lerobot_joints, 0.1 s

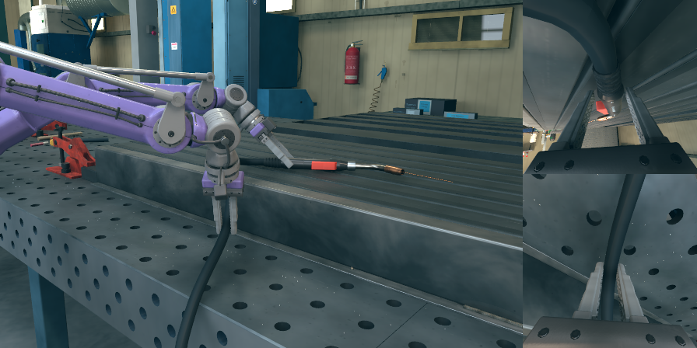R joints -16 48 103 17 79 -70, 636 88 80, 3 34 -94, -99 11 0, 20. L joints 22 58 90 33 52 -48, 806 409 163, 68 -16 -71, 23 97 1, 50. Torso joints 330. Camera 667 -859 420, 4 97 -23, 100 -4 1
{"right_j1.pos": -16.1, "right_j2.pos": 48.5, "right_j3.pos": 103.4, "right_j4.pos": 17.4, "right_j5.pos": 79.0, "right_j6.pos": -69.7, "right_grip.pos": 25, "left_j1.pos": 22.5, "left_j2.pos": 57.6, "left_j3.pos": 90.0, "left_j4.pos": 32.7, "left_j5.pos": 51.9, "left_j6.pos": -47.8, "left_grip.pos": 63, "t1.pos": 330.3}

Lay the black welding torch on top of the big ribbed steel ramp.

{"right_j1.pos": -16.3, "right_j2.pos": 48.4, "right_j3.pos": 103.6, "right_j4.pos": 17.8, "right_j5.pos": 78.8, "right_j6.pos": -69.8, "right_grip.pos": 1, "left_j1.pos": 22.5, "left_j2.pos": 57.8, "left_j3.pos": 89.9, "left_j4.pos": 32.8, "left_j5.pos": 51.9, "left_j6.pos": -47.8, "left_grip.pos": 83, "t1.pos": 330.4}
